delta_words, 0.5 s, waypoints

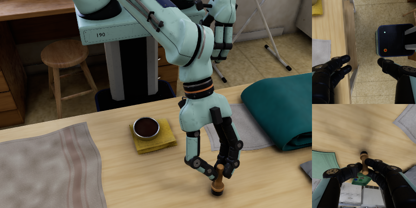R 133 557 402, 25 87 -42, 87 -1 50, 3, tips 0 -14 176, 15 11 178, -15 12 178. L 166 528 844, -18 98 -5, -27 0 96, 71, tips 0 48 177, 15 -46 178, -15 -46 178. Camera 630, 0 67 74, 100 0 0

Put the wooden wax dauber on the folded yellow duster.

R left 24 up 40 away 33 tipaway 1 tipleft 1 close 3t500509496i500493497m500491497 L open 1t500500500i500500500m500500500
